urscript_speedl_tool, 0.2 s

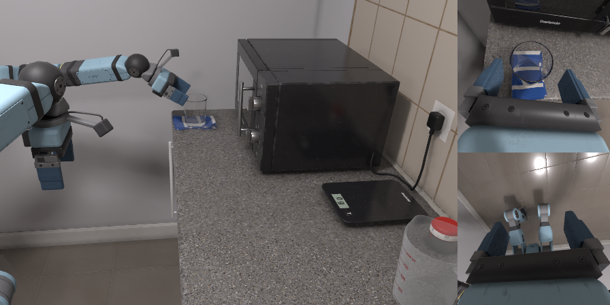R -317 432 701, 0 100 0, 14 0 -99, 94. L -132 506 1321, 85 53 2, 2 1 -100, 94. Camera 617, 2 48 88, 100 -3 0

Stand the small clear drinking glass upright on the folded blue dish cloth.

speedl(in_tool([0.000, -0.001, 0.000, 0.00, 0.00, 0.00]), a=5) # right
rq_move(0) # right
speedl(in_tool([0.083, 0.056, -0.171, 0.00, 0.00, 0.00]), a=5) # left
rq_move(0) # left
